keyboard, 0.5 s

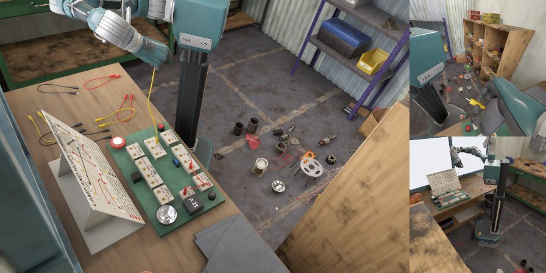R -75 606 872, 5 85 53, 99 0 -10, 1, tips 18 35 106, 19 55 108, 7 46 63, -10 43 56, -22 42 51. Base. Camera 1791, 10 74 67, 99 -14 0

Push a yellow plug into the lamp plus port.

> d7 s1 q1 x1
